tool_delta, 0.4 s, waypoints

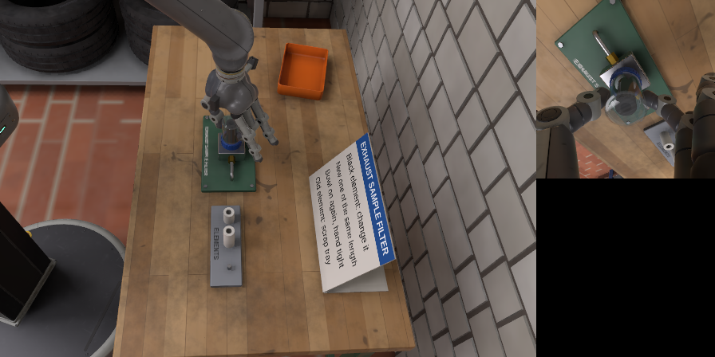R -30 857 693, 1 100 0, 83 -1 -55, 39, tips 0 -32 175, 30 103 173, 0 30 177, -30 99 175. Camera 1824, 6 84 54, 100 -7 0

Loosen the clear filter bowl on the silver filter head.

R502500500500500404486t500527490i500505496m500458482r500500500
